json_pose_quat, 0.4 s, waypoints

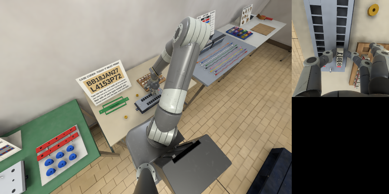R 447 -216 73, 1 0 -100, 99 13 1, 22, tips 0 -23 176, 30 95 176, 0 22 178, -30 94 176. Base. Camera 0 122 872, 46 -26 -85, -50 -87 0
{"arm": {"position": [0.447, -0.216, 0.073], "rotation": [0.003, 0.661, 0.750, 0.005], "gripper": 0.022, "thumb": [0.000, -0.023, 0.176], "index": [0.030, 0.095, 0.176], "middle": [0.000, 0.022, 0.178], "ring": [-0.030, 0.094, 0.176]}, "base": [0.000, 0.000, 0.000]}

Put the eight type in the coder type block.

{"arm": {"position": [0.482, -0.226, 0.099], "gripper": 0.040, "thumb": [0.000, -0.033, 0.176], "index": [0.030, 0.122, 0.160], "middle": [0.000, 0.030, 0.178], "ring": [-0.030, 0.120, 0.160]}}
